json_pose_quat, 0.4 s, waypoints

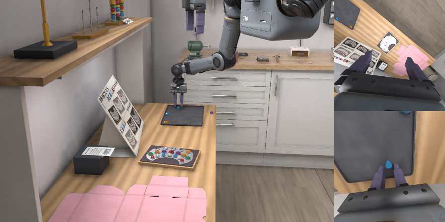R 167 -677 30, 0 0 -100, 92 -39 0, 28. L 316 -57 539, 0 0 -100, 0 100 0, 94. Base. Camera 856 1317 709, -28 -90 -32, -95 30 -1
{"right": {"position": [0.167, -0.677, 0.030], "rotation": [0.000, -0.833, -0.553, -0.002], "gripper": 0.028}, "left": {"position": [0.316, -0.057, 0.539], "rotation": [0.000, 0.000, -1.000, 0.000], "gripper": 0.094}, "base": [0.000, 0.000, 0.000]}

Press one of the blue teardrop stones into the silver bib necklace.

{"right": {"position": [0.166, -0.678, 0.022], "rotation": [0.000, -0.832, -0.554, -0.001]}}
